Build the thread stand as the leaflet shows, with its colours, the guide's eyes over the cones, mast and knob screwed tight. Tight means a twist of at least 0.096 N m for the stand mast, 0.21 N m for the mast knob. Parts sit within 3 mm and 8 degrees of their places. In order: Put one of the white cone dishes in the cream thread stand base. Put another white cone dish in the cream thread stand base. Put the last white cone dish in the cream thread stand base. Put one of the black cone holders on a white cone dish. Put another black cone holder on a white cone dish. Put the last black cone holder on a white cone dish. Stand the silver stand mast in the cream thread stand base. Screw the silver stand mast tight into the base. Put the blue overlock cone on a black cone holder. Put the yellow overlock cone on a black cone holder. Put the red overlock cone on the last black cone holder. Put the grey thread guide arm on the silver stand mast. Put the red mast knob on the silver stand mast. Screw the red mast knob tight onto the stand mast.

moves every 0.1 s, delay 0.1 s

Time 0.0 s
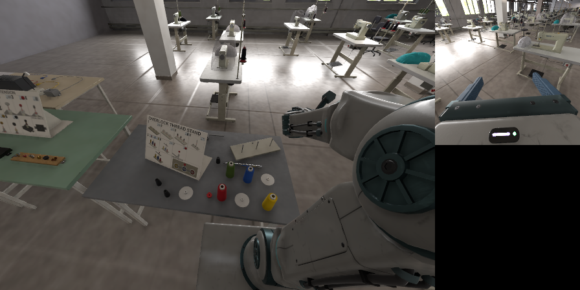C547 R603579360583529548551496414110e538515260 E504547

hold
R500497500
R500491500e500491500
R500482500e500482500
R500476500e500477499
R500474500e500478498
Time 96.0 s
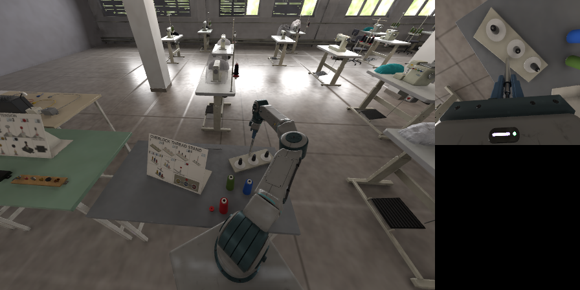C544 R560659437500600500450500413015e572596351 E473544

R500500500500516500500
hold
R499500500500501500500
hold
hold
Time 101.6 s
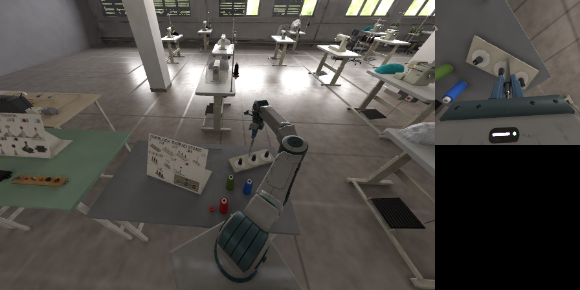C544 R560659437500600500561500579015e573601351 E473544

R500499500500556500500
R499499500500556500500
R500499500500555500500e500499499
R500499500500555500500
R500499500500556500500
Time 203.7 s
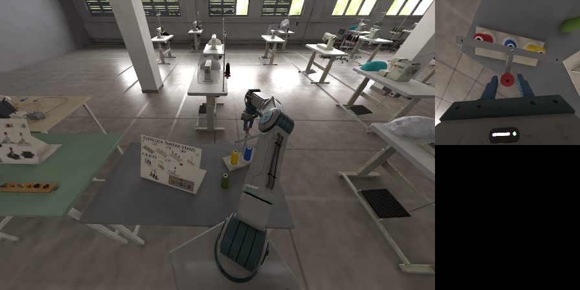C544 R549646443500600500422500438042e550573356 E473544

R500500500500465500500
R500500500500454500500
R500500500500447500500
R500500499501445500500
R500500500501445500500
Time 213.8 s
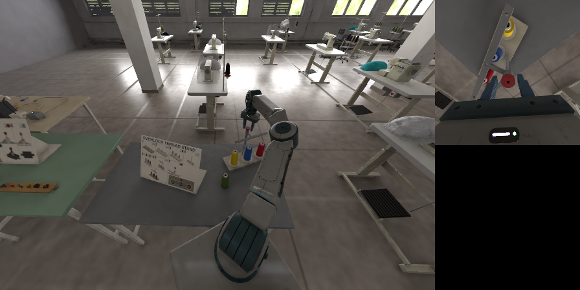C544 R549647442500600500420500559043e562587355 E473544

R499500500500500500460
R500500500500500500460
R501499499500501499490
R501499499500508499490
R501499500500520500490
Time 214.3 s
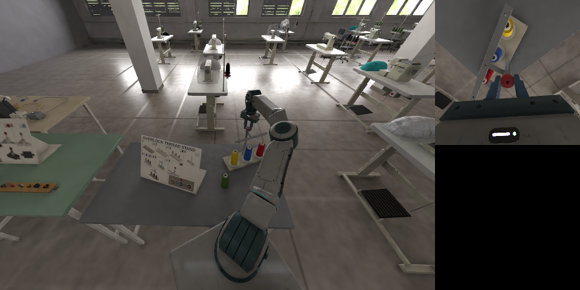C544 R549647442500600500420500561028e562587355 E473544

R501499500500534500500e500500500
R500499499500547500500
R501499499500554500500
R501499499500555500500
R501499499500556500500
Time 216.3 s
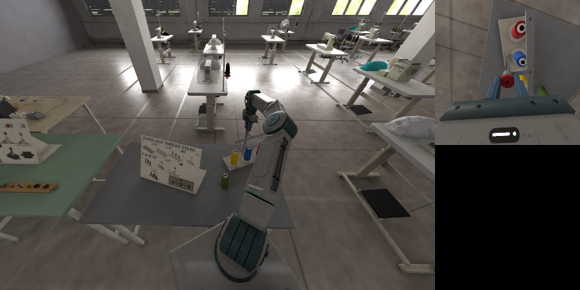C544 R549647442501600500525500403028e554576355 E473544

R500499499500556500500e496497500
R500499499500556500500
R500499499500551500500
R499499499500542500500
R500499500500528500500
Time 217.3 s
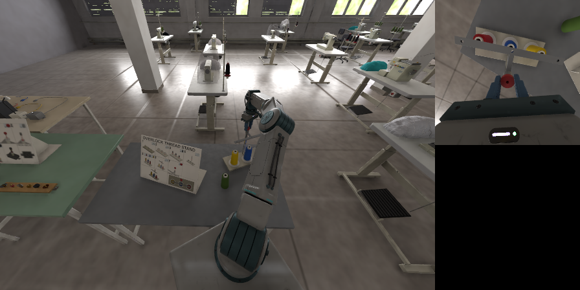C544 R549647442500600500421500438028e551573356 E473544

hold
hold
R499500499500497500500
R500500499500486500500
R500500500500473500500
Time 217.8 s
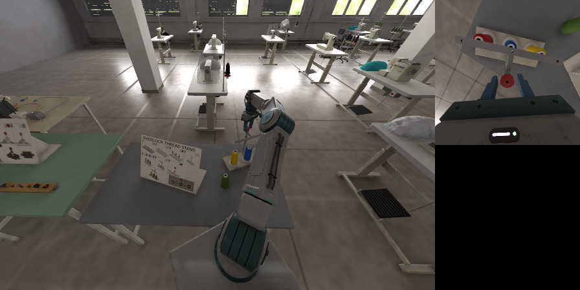C544 R549647442500600500424500435043e551573356 E473544

R500500500500459500500
R500500500500449500500
R500500500500445500500
R500500500500445500500
R500500500500445500500
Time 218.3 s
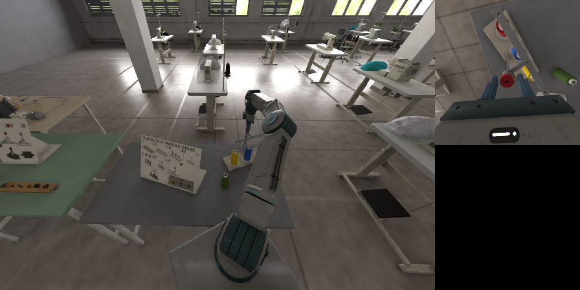C544 R549647442500600500497500400043e553575355 E473544

R500500500500445500500
R500500500500445500500
R500500500500445500500
R500500500501444500500
R500500500501444500500
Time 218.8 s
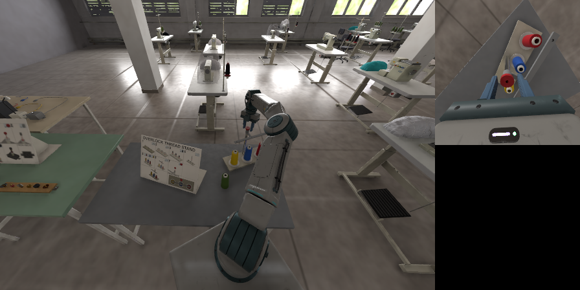C544 R549647442500600500583500445043e556579355 E473544

R500500499500445500500
R500500500500445499500
R500500500500445500500
R500500500500445500500
R500500500500444500500
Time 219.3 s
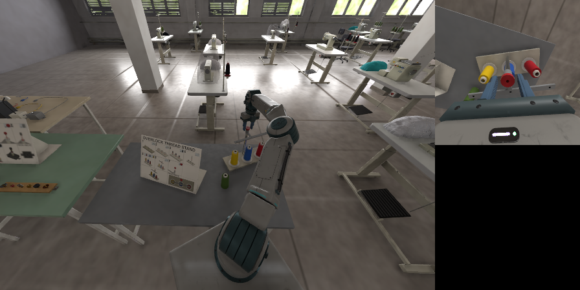C544 R549647442500600500595500533043e559581355 E473544

R500500500500444500500
R500500500500445500500
R500500500500445499500
R500500500500445500500
R500500500500445500500
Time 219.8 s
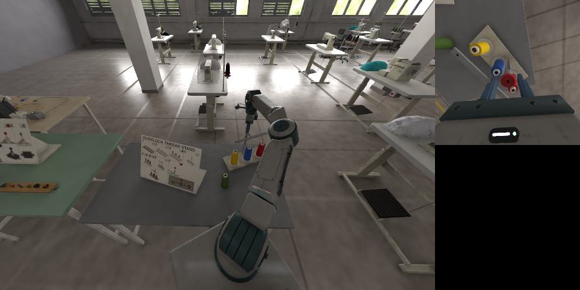C544 R549647442501600500512500599043e560584355 E473544

R501500500500444500500
R500500499500446500500
R500501499500454500500
R499500500500464499500
R499500500500479499500
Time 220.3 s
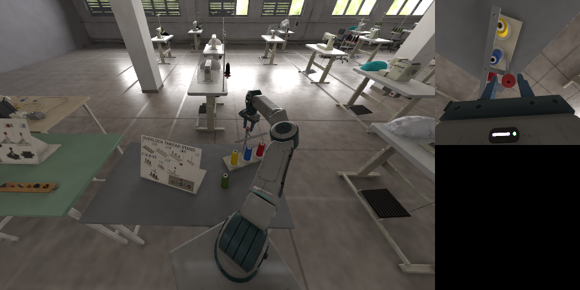C544 R549647442500600500427500569043e562587355 E473544

hold
hold
R500500500500500500460
R500500500500500500460
R500500500500500500466
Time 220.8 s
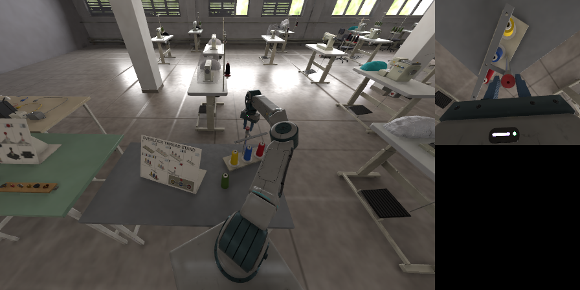C544 R549647442500600500419500559028e562587355 E473544

hold
R501500500500503500500
R501500500500514500500
R501500500500528500500
R501500500500541500500
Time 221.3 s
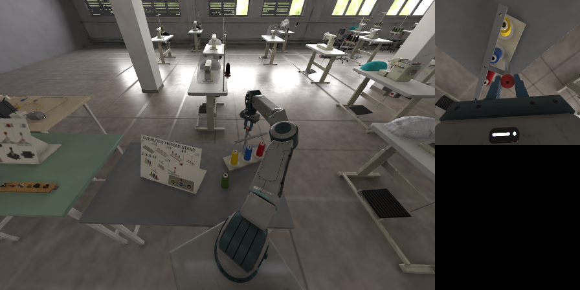C544 R549647442500600500428500570028e562587355 E473544

R501499500500550500500
R501499499500555500500
R501499499500556501500e501498499
R501499499500556501500
R501499499500556500500
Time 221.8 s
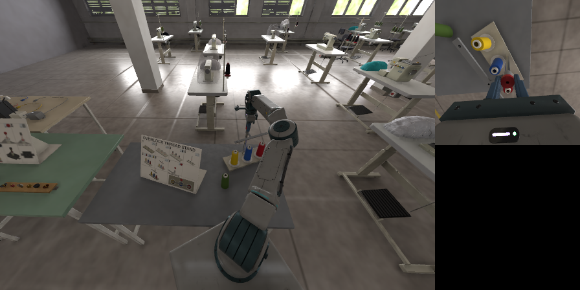C544 R549647442500600500503500600028e561585355 E473544

R501499499500556500500
R501499499500556500500
R501499499500556500500
R501499498500555500500
R500499498500555500500
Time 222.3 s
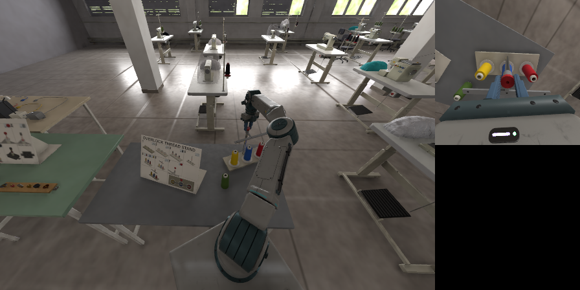C544 R549647443500600500592500540028e559583355 E473544

R500499498500556500500
R500499498500556501500
R500499498500556501500
R500499498500556500500
R500499498500555500500
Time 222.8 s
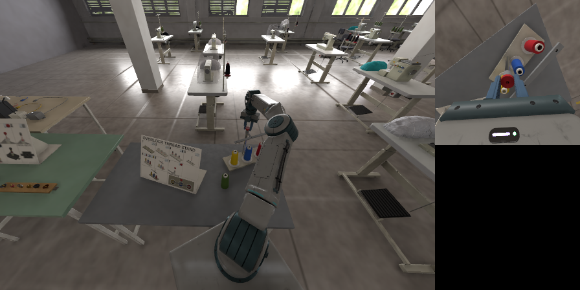C544 R549647442500600500582500443028e557579355 E473544

R500499499500555501500
R500499499500556501500
R499499499500556500500
R499499499500555500500
R500499499500555500500
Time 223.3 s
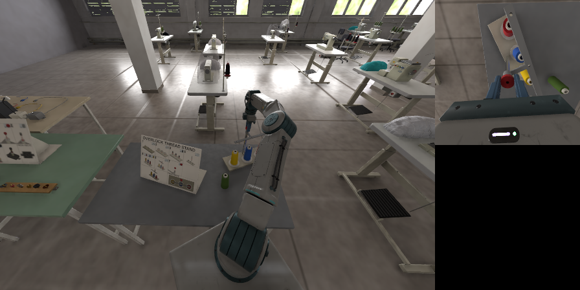C544 R549647442500600500494500400028e554576355 E473544

R500499499500554500500
R500499499500547500500
R500499500500536500500
R500499500500520500500
R500499500500507500500
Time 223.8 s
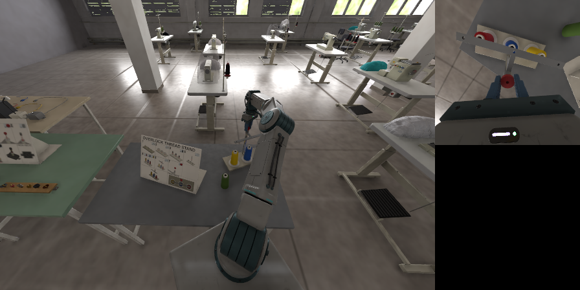C544 R549647442500600500423500436028e551573356 E473544

hold
hold
R499499500500500500515
hold
hold
R500500499
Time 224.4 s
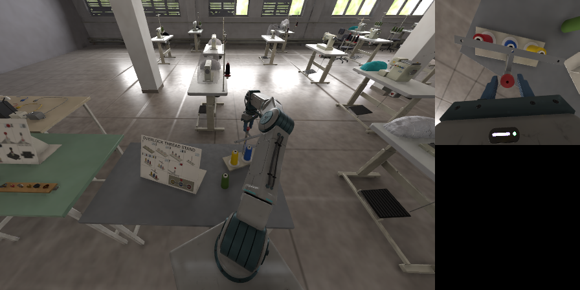C544 R549647442500600500422500438043e550573356 E473544

R500500499500493500500
R500500500500480500500
R501500500500465500500
R501500500500454500500
R500500500501447500500
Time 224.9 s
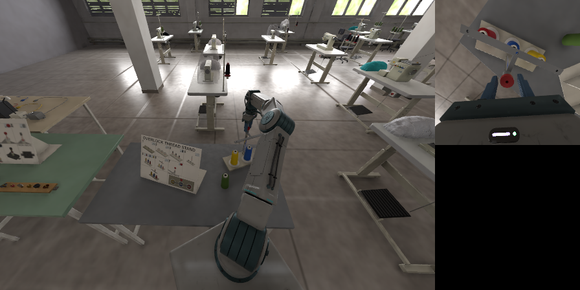C544 R549647442500600500442500419043e551574356 E473544

R499500500500445500500
R500500500500445500500
R500500500500445500500
R500500500500444500500
R500500500500444499500
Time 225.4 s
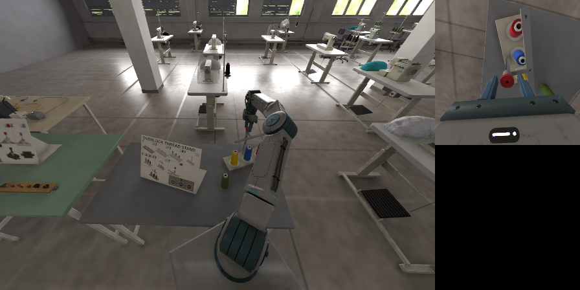C544 R549647442500600500527500404043e555577355 E473544

R500501500501445500500
R500500499500445500500
R500500499500445500500
R500500500500445500500
R500500500500444500500
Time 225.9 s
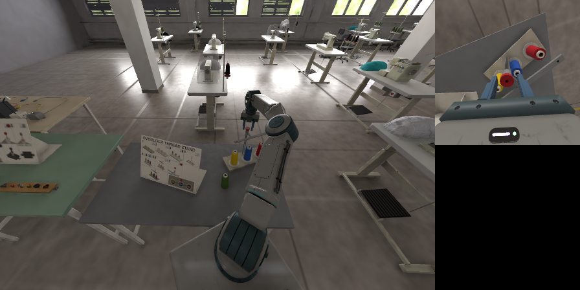C544 R549647442500600500598500482043e557580355 E473544

R500499500500444500500
R500500500500445500500
R500501500500445500500
R500500500500445500500
R500500500500445500500e505509500
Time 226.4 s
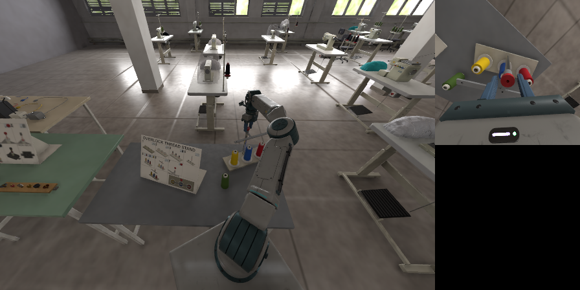C544 R549647442500600500567500575043e560583355 E473544

R500500500500444500500
R500501500500444500500
R500500500500445500500
R500500500500445500500
R500500500500449500500
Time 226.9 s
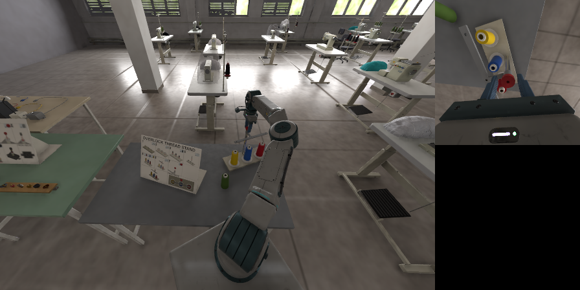C544 R549647442500600500471500596043e562587355 E473544

R500500500500458500500
R500500500500472499500
R500500500500487500500
hold
R500500499500500500500
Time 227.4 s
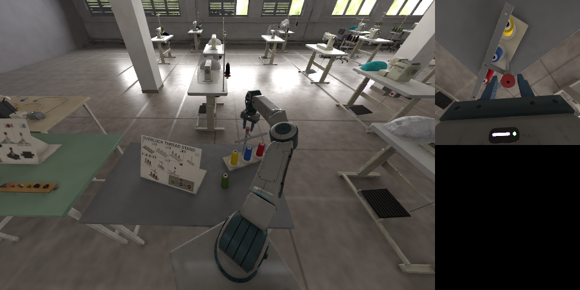C544 R549648442500600500420500560043e562588355 E473544

R500500500500500500460
R500500500500500500460
R499500500500501500460
hold
R500500499500507500500
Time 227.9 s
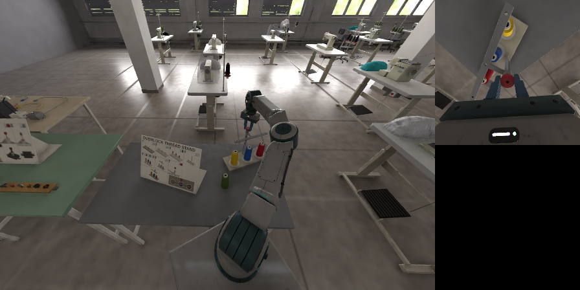C544 R549648442500600500419500559028e562588355 E473544

R500500499500520500500
R500500499500535500500
R500500499500547500500
R500500499500553500500
R500500499500556500500
